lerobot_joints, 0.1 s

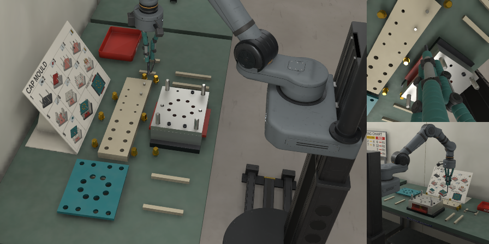R joints 8 19 40 89 -15 59 -33, 587 -213 215, 1 0 -100, -19 -98 0, 12. Torso joints 875. Base. Camera 275 1214 1304, 9 -71 -70, -99 -16 4
{"j1.pos": 8.1, "j2.pos": 19.4, "j3.pos": 39.9, "j4.pos": 89.1, "j5.pos": -15.2, "j6.pos": 58.8, "j7.pos": -32.7, "grip.pos": 9, "t1.pos": 874.8, "forward.pos": 0.0, "left.pos": 0.0, "turn_left.pos": 0.0}

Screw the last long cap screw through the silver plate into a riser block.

{"j1.pos": 10.1, "j2.pos": 17.7, "j3.pos": 34.1, "j4.pos": 98.5, "j5.pos": -14.6, "j6.pos": 55.3, "j7.pos": -51.6, "grip.pos": 7, "t1.pos": 874.8, "forward.pos": 0.0, "left.pos": -0.1, "turn_left.pos": 0.0}
